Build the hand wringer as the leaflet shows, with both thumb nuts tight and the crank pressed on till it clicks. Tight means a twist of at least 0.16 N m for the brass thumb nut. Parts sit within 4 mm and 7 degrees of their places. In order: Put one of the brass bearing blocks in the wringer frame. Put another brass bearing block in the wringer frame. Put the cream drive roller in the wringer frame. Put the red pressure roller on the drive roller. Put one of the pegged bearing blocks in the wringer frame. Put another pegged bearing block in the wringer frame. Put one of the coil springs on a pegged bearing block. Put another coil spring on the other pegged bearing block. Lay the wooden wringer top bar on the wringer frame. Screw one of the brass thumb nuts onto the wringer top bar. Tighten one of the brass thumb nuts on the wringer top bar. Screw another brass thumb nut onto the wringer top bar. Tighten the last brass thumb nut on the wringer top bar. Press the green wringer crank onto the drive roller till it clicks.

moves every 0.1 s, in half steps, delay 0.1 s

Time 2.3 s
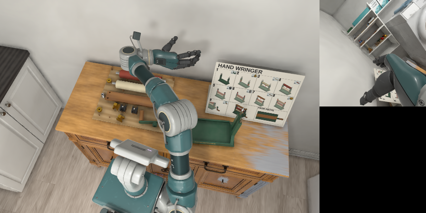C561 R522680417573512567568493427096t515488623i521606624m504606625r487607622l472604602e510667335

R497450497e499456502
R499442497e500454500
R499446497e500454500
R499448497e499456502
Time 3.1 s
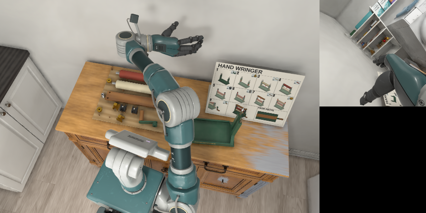C561 R522661417573512567568493427096t515488623i521606624m504606625r487607622l472604602e510649334

R499454497e501456503
R499454497e499456502
R499454497e499456502
R499454497e499456502
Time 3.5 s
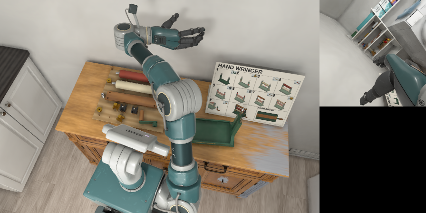C561 R522652417573512567568493427096t515488623i521606624m504606625r487607622l472604602e510640334

R497454497e501456503
R497454497e501456503
R499452497e499456502
R499454497e499456502
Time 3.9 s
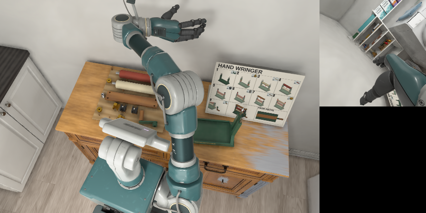C561 R522642417573512567568493427096t515488623i521606624m504606625r487607622l472604602e510630334

R499454497e499456502
R499456497e501456503
R499452497e501456503
R499454497e501456503
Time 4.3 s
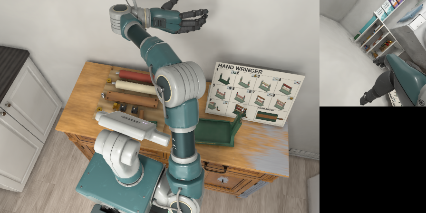C561 R522633417573512567568493427096t515488623i521606624m504606625r487607622l472604602e510621335

R499456497e501456503
R499466497e501458504
R497474497e501468504
R497486497e501484504
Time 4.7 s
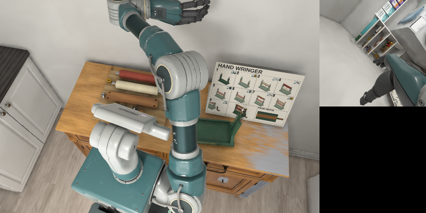C561 R522626417573512567568493427096t515488623i521606624m504606625r487607622l472604602e510613335

hold
hold
hold
R499496496 B500502503
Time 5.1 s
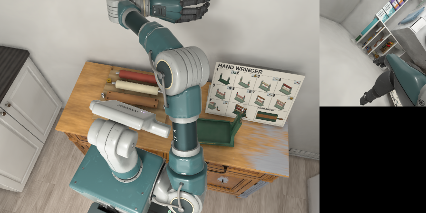C561 R522625417573512567568493427096t515488623i521606624m504606625r487607622l472604602e510612335

B500508511
B500518523
B499528536
B498538549
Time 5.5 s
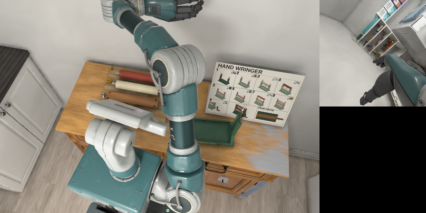C561 R511624421569512571572494431096t515488623i521606624m504606625r487607622l472604602e501612339

B497545559
B497552567
B496556573
B496560578
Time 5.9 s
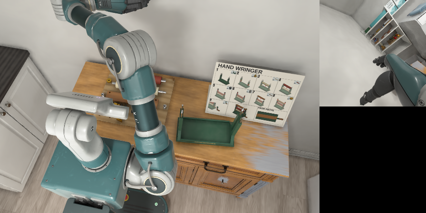C561 R465624432555512582583493445096t515488623i521606624m504606625r487607622l472604602e472612349

B495561581
B495561580
B495559578
B496556574
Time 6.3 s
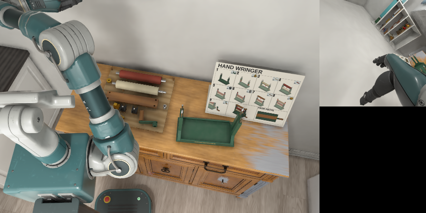C561 R408624433536512593593493465096t515488623i521606624m504606625r487607622l472604602e435612354

B497551568
B497545559
B498537548
B499529537
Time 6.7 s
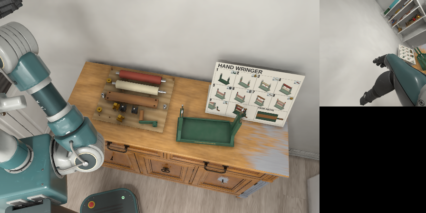C561 R365624425520511597598493481096t515488623i521606624m504606625r487607622l472604602e405612352

B500519525
B500509513
hold
hold
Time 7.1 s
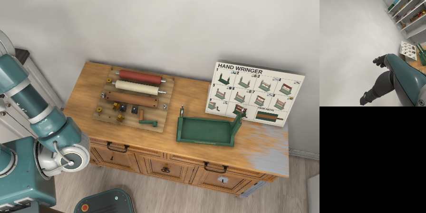C561 R354624422515511598599493486096t515488623i521606624m504606625r487607622l472604602e397612351

hold
hold
hold
hold
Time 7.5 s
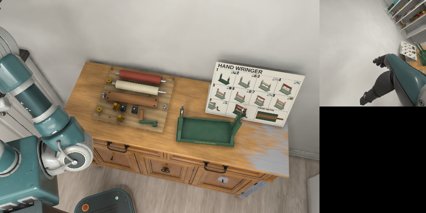C561 R356624422515512598599493486096t515488623i521606624m504606625r487607622l472604602e397612351

hold
hold
hold
R501502498
R497512501495498503500
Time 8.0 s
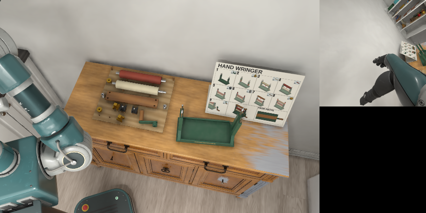C561 R355624422515512598599493486096t515488623i521606624m504606625r487607622l472604602e397612351

R495530509489496509500
R491548514481494513500
R490566520473492519500e513522546
R485582521468488524500e520528556
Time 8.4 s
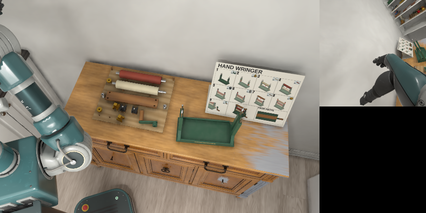C561 R353634425510524597600500490096t515488623i521606624m504606625r487607622l472604602e398615356

R483598522461488530500e524536566
R482612517455490536500e526546571
R479618512450492541500e531556576
R477624506446494546500e536566580
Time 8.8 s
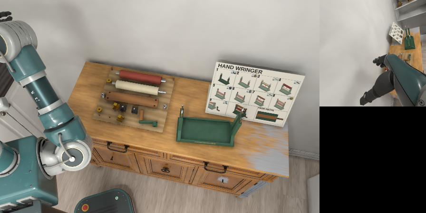C561 R349656429494552585597522494096t515488623i521606624m504606625r487607622l472604602e404623370

R477624501442496551500e542576582
R479622494439500555500e548588582
R483614488436506558500e554598577
R486604485434514559500e558608570
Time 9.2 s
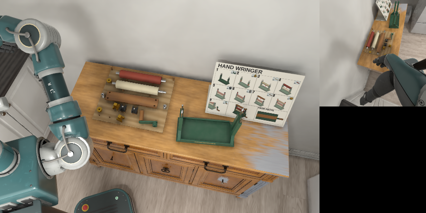C561 R343682428470575559584551479096t515488623i521606624m504606625r487607622l472604602e413639385

R493592487433520561500e562614563
R500580492433526561500e568620552
R511568499434530559500e571624541
R520558508436536558500e573626529
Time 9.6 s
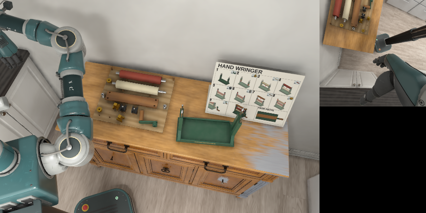C561 R342699426444577530552561440096t515488623i521606624m504606625r487607622l472604602e427662396

R532550518437540554500e577622515
R544544526440542551500e579616503
R556538534444544546500e576610492
R567534542450546541500e577600482
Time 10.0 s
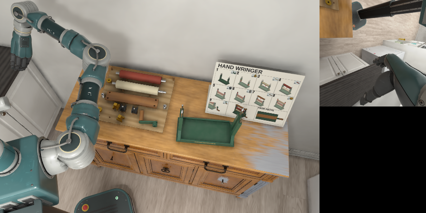C561 R350707431426564520511540409096t515488623i521606624m504606625r487607622l472604602e443686397

R576532544453546538500e575590475
R581530544458544533500e570580469
R584528540464540529500e565568466
R582524538468538524500e559554466
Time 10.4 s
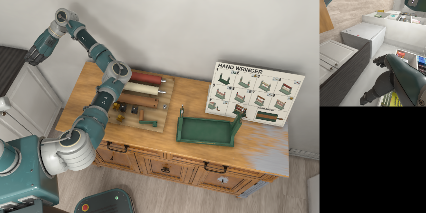C561 R366713441419552526475510404096t515488623i521606624m504606625r487607622l472604602e458702391

R580522533473534521500e552546466
R573518529476530518500e543538469
R562514523481524513500e534528473
R552512516486520510500
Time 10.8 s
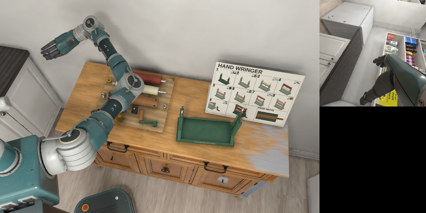C561 R381717448419548534456489411096t515488623i521606624m504606625r487607622l472604602e467710385

R537508509491514508500
R522506505494510505500
R508500500
hold
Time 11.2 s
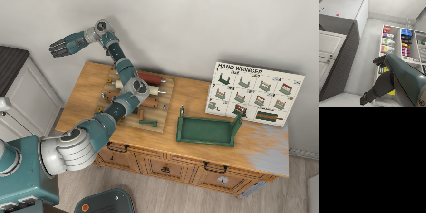C561 R387718450420546538450482415096t515488623i521606624m504606625r487607622l472604602e471712382

hold
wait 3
R498498493
R496498492
hold
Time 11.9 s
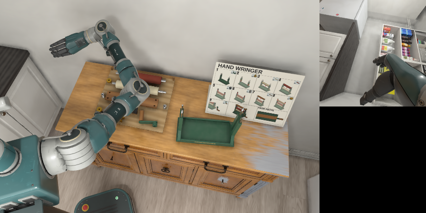C561 R387718450420546538450483415096t515488623i521606624m504606625r487607622l472604602e471712382

hold
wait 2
R495498494499500504500
R488496492497502510500
R482496490493504515500
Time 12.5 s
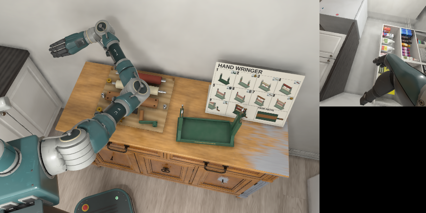C561 R386718449419545538450481416096t515488623i521606624m504606625r487607622l472604602e471713382

R476492489491508522500
R476490489487510527500
R477488487486514533500
R480486490480516538500
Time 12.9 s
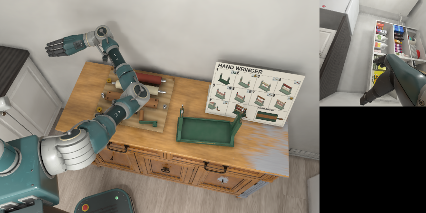C561 R382716448415535540449467420096t515488623i521606624m504606625r487607622l472604602e471719378

R484488491476520543500
R493488496471522546500
R506492500467528546500
R522496505460530548500e503560442
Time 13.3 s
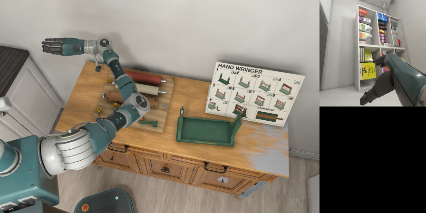C561 R380713448414517547453440436096t515488623i521606624m504606625r487607622l472604602e470731370

R539506508456534549500e506560433
R557518513452536548500e506560426
R571534514446538546500e505560416
R586550512440538544500e507554408
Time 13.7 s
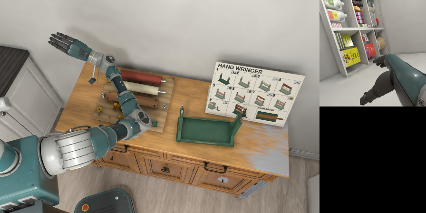C561 R389715451423508563467411470096t515488623i521606624m504606625r487607622l472604602e472742355

R596568507436540543500e507548402
R607584498433540540500e509542396
R611598486432538536500e510536392
R614606470433534534500e511526388
